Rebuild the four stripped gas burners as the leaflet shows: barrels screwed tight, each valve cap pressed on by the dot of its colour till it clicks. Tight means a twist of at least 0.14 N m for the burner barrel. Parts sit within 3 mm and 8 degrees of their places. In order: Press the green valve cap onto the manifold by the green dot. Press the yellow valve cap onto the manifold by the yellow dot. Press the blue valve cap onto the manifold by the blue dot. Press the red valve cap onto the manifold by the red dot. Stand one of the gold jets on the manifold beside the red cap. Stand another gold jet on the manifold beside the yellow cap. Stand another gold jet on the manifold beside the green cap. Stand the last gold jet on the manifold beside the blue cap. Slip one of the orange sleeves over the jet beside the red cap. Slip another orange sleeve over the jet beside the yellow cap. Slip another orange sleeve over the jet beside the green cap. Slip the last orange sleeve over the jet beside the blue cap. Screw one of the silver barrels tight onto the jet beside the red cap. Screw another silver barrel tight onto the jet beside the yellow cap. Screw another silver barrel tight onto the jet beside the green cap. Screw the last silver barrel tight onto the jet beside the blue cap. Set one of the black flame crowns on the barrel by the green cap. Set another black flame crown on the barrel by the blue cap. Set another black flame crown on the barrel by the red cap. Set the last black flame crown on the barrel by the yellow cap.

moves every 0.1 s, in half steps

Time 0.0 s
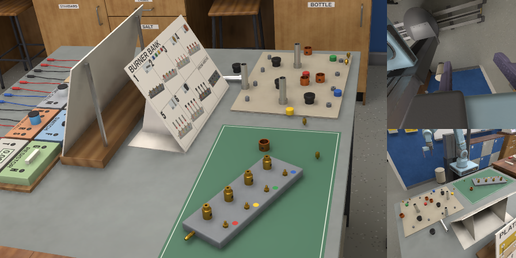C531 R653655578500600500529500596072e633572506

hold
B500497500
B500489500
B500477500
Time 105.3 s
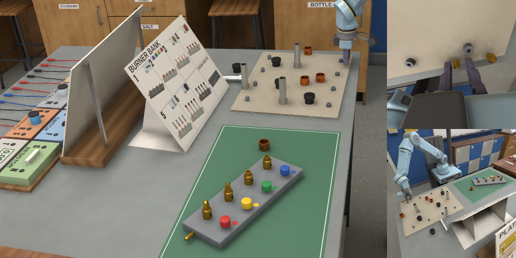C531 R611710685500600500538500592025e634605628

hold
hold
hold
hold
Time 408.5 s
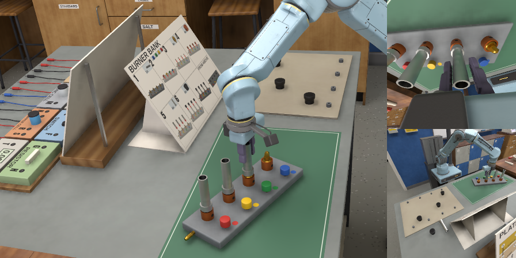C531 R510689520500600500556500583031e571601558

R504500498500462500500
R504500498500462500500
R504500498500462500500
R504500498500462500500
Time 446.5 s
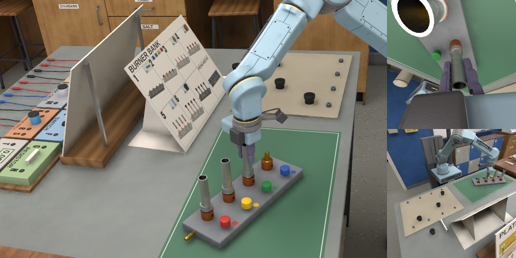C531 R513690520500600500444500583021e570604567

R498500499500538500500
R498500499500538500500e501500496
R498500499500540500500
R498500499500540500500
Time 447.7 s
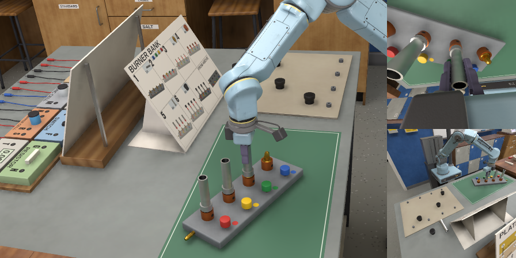C531 R511690520500600500526500597021e571601561

R499500502500538500500e500498497
R499500502500540500500e502498494
R499500502500540500500
R498500503500538500500
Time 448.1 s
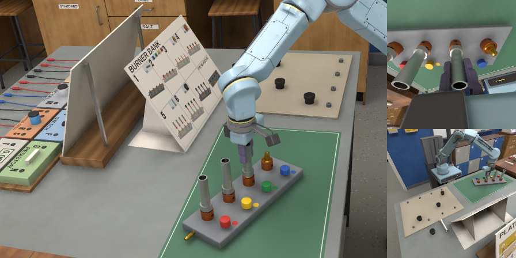C531 R510690520500600500553500585021e571601559

R499500504500538500500
R499500504500540500500
R500500503500540500500
R500500503500540500500
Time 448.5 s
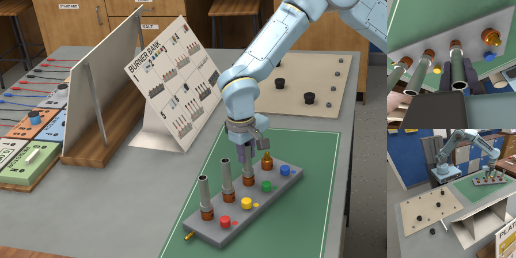C531 R510690521500600500575500566021e572600557

R500500503500538500500
R500500503500538500500
R500500503500540500500
R500500503500540500500
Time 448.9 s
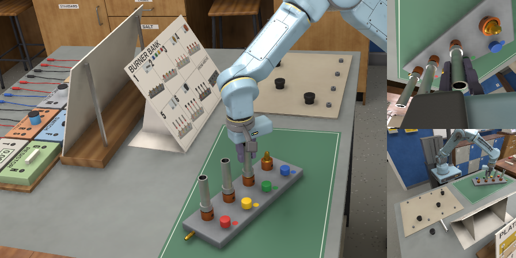C531 R509690522500600500593500537021e572599555

R500500503500538500500e501498496
R500500503500538500500e501498498
R500500503500538500500
R500500503500540500500
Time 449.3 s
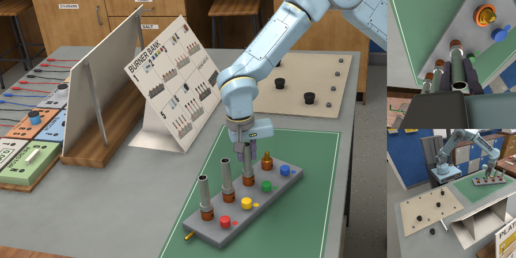C531 R509690522500600500599500512021e573599554

R502500504500540500500
R502500504500538500500
R502500504500538500500
R503500502500540500500
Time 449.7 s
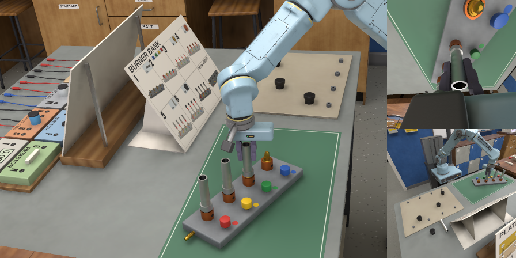C531 R509690523500600500598500482021e574598551

R503500502500538500500
R503500502500538500500
R503500502500538500500
R503500502500540500500
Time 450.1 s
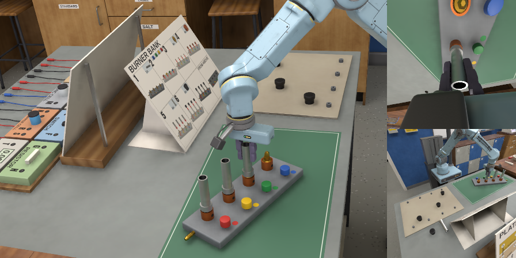C531 R510690524500600500587500451021e575597549

R503500502500540500500e503498495
R504500501500538500500e502498497
R504500501500538500500
R504500501500538500500
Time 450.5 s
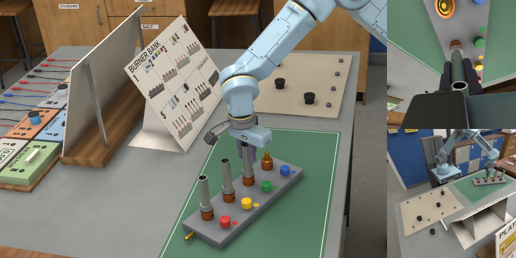C531 R510690524500600500569500427021e576596548

R504500501500538500500
R504500501500538500500
R504500501500538500500
R504500501500536500500
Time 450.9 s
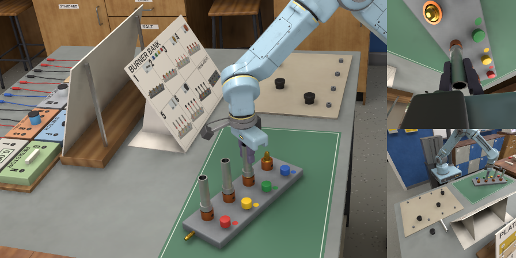C531 R511690525500600500548500412021e577595545

R503500500500522500500
hold
hold
R501500498500500500515
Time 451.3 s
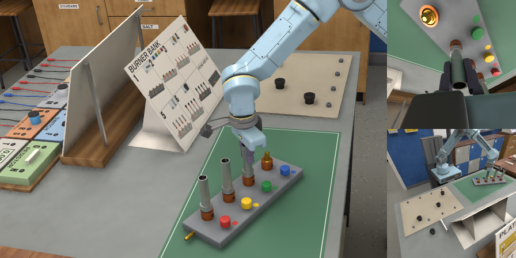C531 R511690525500600500539500408021e577595544

R501500498500500500510
hold
hold
R501500498500496500500
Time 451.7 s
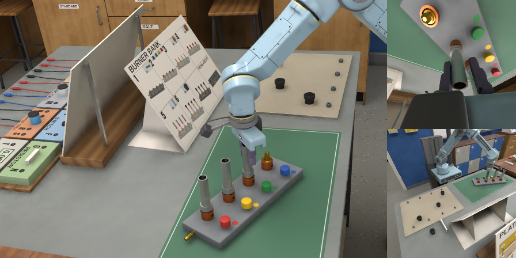C531 R511690525500600500538500408031e577595544

R499500502500490500500
R498500503500482500500
R495500504500474500500
R494500501500466500500
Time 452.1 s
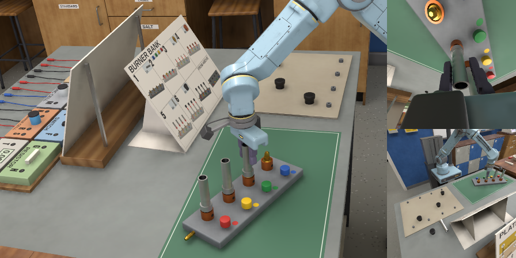C531 R510690525500600500552500415031e577595545

R494500498500462500500
R495500497500460500500
R497500498500462500500e492506514
R498500496500462500500e493506517
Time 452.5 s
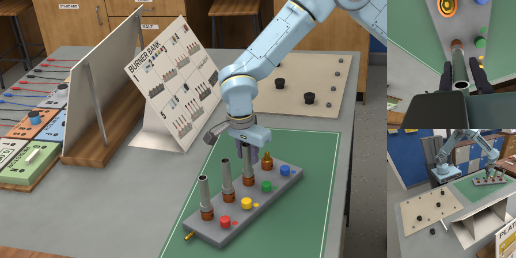C531 R510690525500600500573500431031e575596548

R498500496500462500500
R498500496500462500500
R498500496500462500500
R498500496500462500500
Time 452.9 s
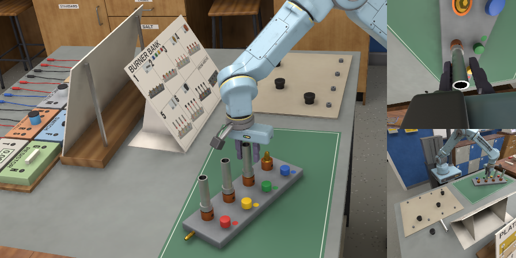C531 R509690524500600500591500459031e574597550

R498500496500462500500
R498500496500462500500
R498500496500462500500
R498502496500462500500
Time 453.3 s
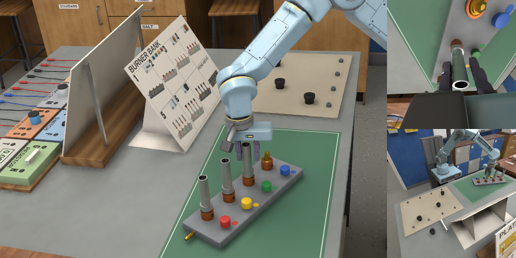C531 R509690523500600500599500487031e573598551

R500502497500462500500
R501500496501462498500
R501500496501462498500
R501500496500464500500e495504514
